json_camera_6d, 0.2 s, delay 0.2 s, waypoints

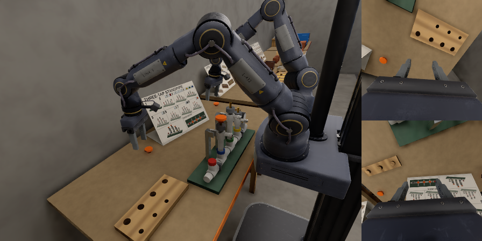R 183 -143 1126, -2 83 55, -72 37 -59, 72. L -157 81 732, 9 89 46, -28 46 -84, 56. Base. Camera 628, -9 -89 -45
{"right": {"position": [0.183, -0.143, 1.126], "rotation": [0.696, 0.408, -0.591, -0.718, 0.374, -0.588], "gripper": 0.072}, "left": {"position": [-0.157, 0.081, 0.732], "rotation": [0.956, 0.051, -0.287, -0.278, 0.461, -0.843], "gripper": 0.056}, "base": [0.000, 0.000, 0.000]}

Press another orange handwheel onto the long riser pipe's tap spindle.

{"right": {"position": [0.196, -0.162, 1.228], "rotation": [0.688, 0.442, -0.575, -0.724, 0.367, -0.584], "gripper": 0.072}, "left": {"position": [-0.157, 0.081, 0.732], "rotation": [0.956, 0.051, -0.288, -0.278, 0.461, -0.843], "gripper": 0.056}, "base": [0.001, 0.000, -0.001]}
